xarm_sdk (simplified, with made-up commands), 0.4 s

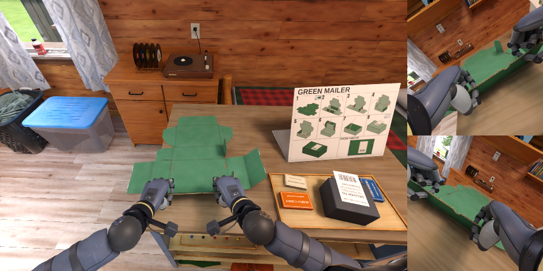R 412 -122 44, 39 18 -90, 92 0 40, 0, tips 18 37 106, 19 51 108, 7 45 62, -10 43 56, -22 42 51. L 440 25 41, 31 -31 -90, -86 31 -40, 0, tips 18 -37 106, 19 -51 107, 7 -46 64, -10 -43 56, -22 -42 51. Base. Head -12 46. Camera 128 -17 632, 68 -15 -72, -22 -98 0
right.set_servo_cartesian([411.6, -122.4, 44.3, 156.1, -9.8, 94.1])
right.set_gripper_position(0)
right.move_thumb(17.7, 36.9, 105.8)
right.move_index(19.2, 51.3, 107.7)
right.move_middle(6.7, 44.8, 62.4)
right.move_ring(-9.9, 43.0, 55.8)
right.move_little(-21.9, 41.8, 51.1)
left.set_servo_cartesian([439.9, 24.9, 40.9, -156.1, -9.8, -113.9])
left.set_gripper_position(0)
left.move_thumb(18.2, -36.8, 105.6)
left.move_index(19.4, -51.2, 107.2)
left.move_middle(6.5, -46.3, 63.7)
left.move_ring(-10.5, -42.6, 56.0)
left.move_little(-21.9, -41.7, 51.2)
base.move(0.0, 0.0, 0.0)
head.move(-12.5, 46.0)

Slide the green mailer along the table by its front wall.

right.set_servo_cartesian([410.9, -127.3, 43.0, 156.5, -9.6, 94.8])
right.move_thumb(19.5, 53.4, 95.6)
right.move_index(22.9, 36.0, 95.7)
right.move_middle(6.7, 44.8, 62.3)
right.move_ring(-10.0, 43.2, 55.6)
right.move_little(-21.5, 41.9, 51.2)
left.set_servo_cartesian([437.8, 20.7, 39.8, -156.3, -9.8, -113.7])
left.move_thumb(19.9, -52.5, 96.8)
left.move_index(22.3, -37.7, 97.6)
left.move_middle(6.5, -45.0, 64.3)
left.move_ring(-10.7, -42.8, 55.6)
left.move_little(-21.2, -40.8, 52.0)
base.move(-0.1, 0.0, 0.0)
